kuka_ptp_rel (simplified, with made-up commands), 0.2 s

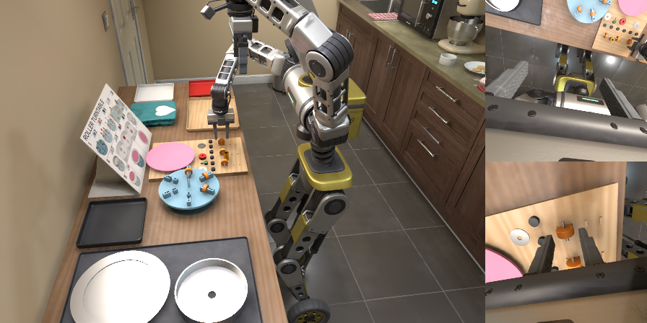R joints 102 58 -121 126 -97 70 -23, 343 -226 64, 0 0 -100, -100 0 0, 38. L joints 167 24 -122 75 -27 115 -134, 306 152 548, 0 0 -100, 0 -100 0, 110. Torso joints 444. Base. Camera 419 1091 921, -10 -79 -60, -99 13 0

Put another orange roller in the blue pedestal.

R: PTP_REL {A1 -0.94, A2 -0.21, A3 -0.30, A4 -0.34, A5 -0.96, A6 -0.70, A7 0.19}
